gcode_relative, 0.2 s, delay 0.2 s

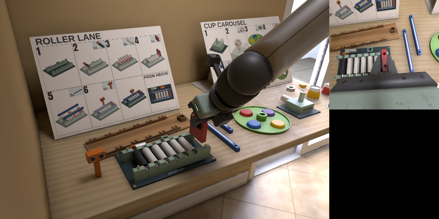R 562 44 97, 63 0 -77, 0 -100 0, 17. Base. Camera 106 378 425, 78 -41 -47, -46 -89 1

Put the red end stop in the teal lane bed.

G91 G1 X-0.1 Y-0.1 Z-9.9 A0.0 B0.0 C0.0 S8.3
